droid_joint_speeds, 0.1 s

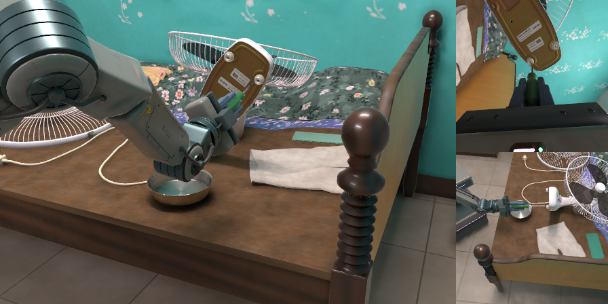R joints 21 55 46 104 -43 -54 56, 715 257 710, 71 69 16, -41 22 89, 20. Torso joints 157. Camera 390 -649 1007, 30 87 -39, 94 -33 -2

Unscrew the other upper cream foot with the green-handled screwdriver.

[0.38, 0.37, 0.63, 0.01, -0.03, 0.45, 1.63, 1.00, 0.000]
